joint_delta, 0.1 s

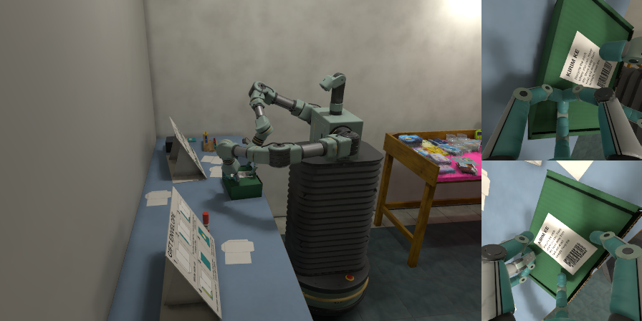R joints 116 11 -120 116 -124 75 87, 492 -23 112, 43 -1 -90, -90 0 -43, 98, tips 0 -57 147, 49 29 147, -49 28 147. L joints 91 21 -97 68 -87 91 -110, 554 43 80, -23 -41 -88, -52 -72 47, 0, tips 0 7 133, 5 -2 133, -5 -1 133. Torso joints 252. Base. Camera 758 1681 896, -13 -91 -40, -99 14 0

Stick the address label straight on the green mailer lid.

R521430477524428554568488t500506500i496497500m504498500 L494503501504499493501510t500486489i481511481m520510482 B500500500
